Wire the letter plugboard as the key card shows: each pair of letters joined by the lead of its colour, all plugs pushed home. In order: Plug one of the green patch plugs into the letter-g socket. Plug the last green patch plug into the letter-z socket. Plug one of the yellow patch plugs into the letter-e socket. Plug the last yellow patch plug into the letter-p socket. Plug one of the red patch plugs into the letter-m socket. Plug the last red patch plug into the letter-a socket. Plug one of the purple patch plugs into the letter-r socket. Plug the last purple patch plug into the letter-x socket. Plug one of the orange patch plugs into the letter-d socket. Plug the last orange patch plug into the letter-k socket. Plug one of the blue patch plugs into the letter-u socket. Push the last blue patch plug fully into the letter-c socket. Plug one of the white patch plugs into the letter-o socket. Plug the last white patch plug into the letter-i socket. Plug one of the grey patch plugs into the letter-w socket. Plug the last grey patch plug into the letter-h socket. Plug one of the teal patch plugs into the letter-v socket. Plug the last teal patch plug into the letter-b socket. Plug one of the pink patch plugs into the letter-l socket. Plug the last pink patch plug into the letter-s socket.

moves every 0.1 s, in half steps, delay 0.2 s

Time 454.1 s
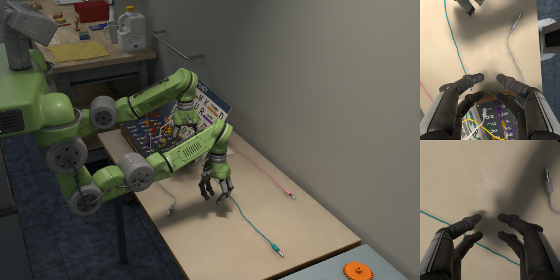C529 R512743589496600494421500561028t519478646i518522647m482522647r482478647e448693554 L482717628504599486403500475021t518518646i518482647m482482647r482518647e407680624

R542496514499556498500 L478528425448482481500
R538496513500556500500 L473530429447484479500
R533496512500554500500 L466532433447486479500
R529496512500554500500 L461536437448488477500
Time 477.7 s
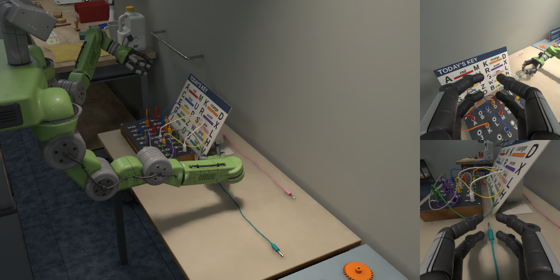C529 R503741648469537587594499534020t519482646i518518647m482518646r482482647e459692558 L433675729589544485483500401021t518519647i518482647m482482646r482519647e365679669

L482500502
L495498497
hold
hold
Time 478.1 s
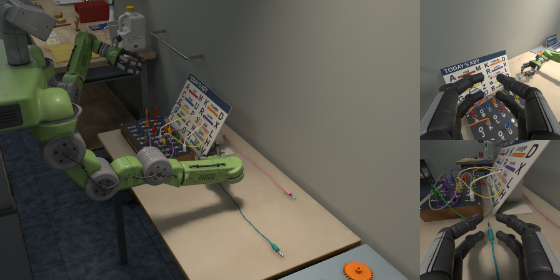C529 R503741647469537587594500534020t519482646i518518647m482518646r482482647e459692558 L428675731591539486484500401021t518519647i518482647m482482646r482519647e362680669

hold
hold
R499498496
hold
L501498496
R499498496
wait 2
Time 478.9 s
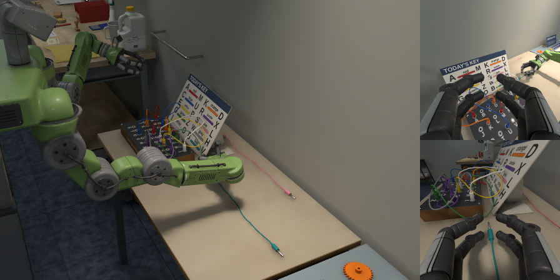C529 R503741647469537587594500534020t519482646i518518647m482518646r482482647e459692558 L428675731591539485484500401021t518519647i518482647m482482646r482519647e363680669

R498514501
R500528506
R499536509 L499498496
R499538509500500500500
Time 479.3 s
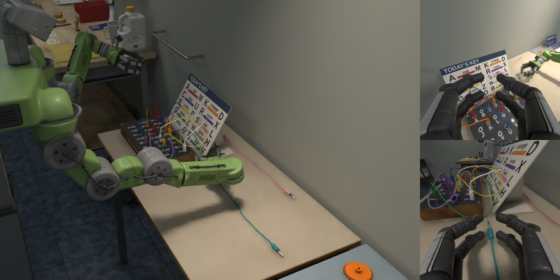C529 R503745648468537587594500534020t519482646i518518647m482518646r482482647e460693559 L428675730591539485484500401021t518519647i518482647m482482646r482519647e362680669

R497534505
R499524503
R498516501
R497510499
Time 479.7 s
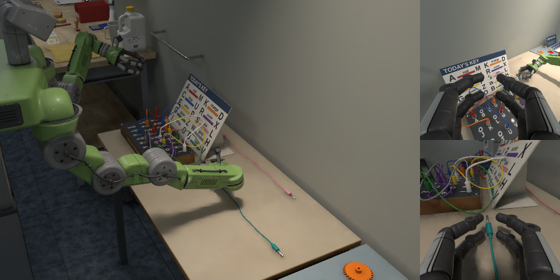C529 R503752650468537587594500535020t519482646i518518647m482518646r482482647e462695561 L428675730591539485484500401021t518519647i518482647m482482646r482519647e362680669

hold
hold
hold
Rt500502500i500497500m500498500r500503500
